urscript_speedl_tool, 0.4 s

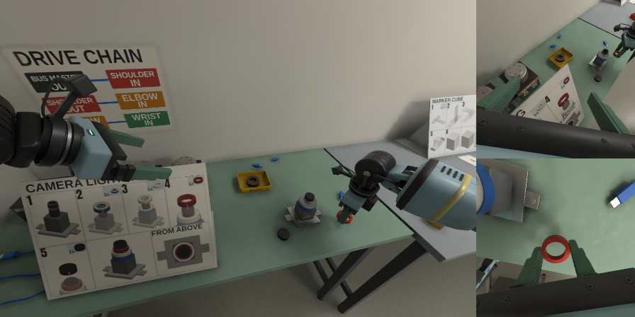R 355 497 347, 0 100 0, 77 0 64, 43. L -181 212 288, 49 63 61, 69 14 -71, 110. Base. Camera 547, 0 60 80, 100 0 0

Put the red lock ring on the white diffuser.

speedl(in_tool([0.022, -0.016, -0.111, 0.01, -0.01, -0.67]), a=5) # right
rq_move(181) # right
speedl(in_tool([0.000, 0.000, 0.000, 0.00, 0.00, 0.00]), a=5) # left
rq_move(0) # left
set_base([0.000, 0.000, 0.000])
